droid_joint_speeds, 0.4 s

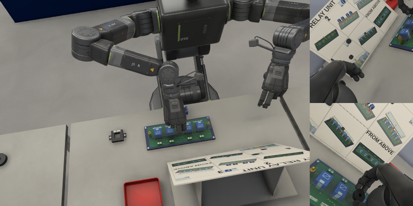R joints 131 42 -116 116 73 -65 79, 515 -146 75, 0 0 -100, 100 1 0, 20, tips 14 29 124, 23 63 125, 6 64 125, -10 43 56, -22 42 51. L joints 108 59 -77 121 82 -75 39, 472 183 122, 0 -1 -100, -91 42 -1, 67, tips 15 -6 124, 24 -88 125, 7 -88 126, -10 -40 66, -21 -39 60. Torso joints 190. Base. Camera 940 -234 923, -54 1 -84, 14 99 -8

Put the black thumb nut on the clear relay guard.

[-0.06, -0.73, 0.00, -0.57, 0.57, -1.14, 1.84, 0.95, 0.000, 0.000, 0.000, 0.000, 0.000, 0.000, 0.000, 0.000, 0.000, 0.000, 0.000, 0.000, 0.000, 0.000, 0.000, 0.01, 0.00, 0.00, 0.00, 0.01, -0.01, 0.00, 0.30, 0.000, 0.000, 0.000, 0.000, 0.000, 0.000, 0.000, 0.000, 0.000, 0.000, 0.000, 0.000, 0.000, 0.000, 0.000, -0.003, 0.000, 0.000, 0.000]
